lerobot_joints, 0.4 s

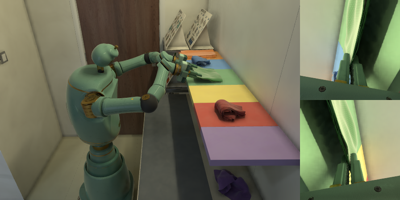R joints 108 20 -76 94 63 -100 11, 660 -59 1261, 95 0 -31, 31 0 95, 5. L joints 110 24 -78 97 64 -98 11, 658 79 1260, 95 0 -31, -31 0 -95, 5. Torso joints 301. Base. Camera 414 -1236 1767, -3 87 -49, 100 2 -3
{"right_j1.pos": 108.1, "right_j2.pos": 19.6, "right_j3.pos": -75.5, "right_j4.pos": 93.9, "right_j5.pos": 62.6, "right_j6.pos": -100.4, "right_j7.pos": 10.8, "right_grip.pos": 5, "left_j1.pos": 110.3, "left_j2.pos": 23.7, "left_j3.pos": -78.3, "left_j4.pos": 96.7, "left_j5.pos": 64.1, "left_j6.pos": -97.5, "left_j7.pos": 10.8, "left_grip.pos": 4, "t1.pos": 301.5, "forward.pos": 0.0, "left.pos": 0.0, "turn_left.pos": 0.0}

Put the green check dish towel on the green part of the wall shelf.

{"right_j1.pos": 106.3, "right_j2.pos": 21.3, "right_j3.pos": -76.8, "right_j4.pos": 99.4, "right_j5.pos": 57.6, "right_j6.pos": -101.6, "right_j7.pos": 15.1, "right_grip.pos": 4, "left_j1.pos": 108.6, "left_j2.pos": 25.2, "left_j3.pos": -79.4, "left_j4.pos": 101.8, "left_j5.pos": 59.0, "left_j6.pos": -98.7, "left_j7.pos": 15.1, "left_grip.pos": 4, "t1.pos": 301.5, "forward.pos": 0.0, "left.pos": 0.0, "turn_left.pos": 0.0}
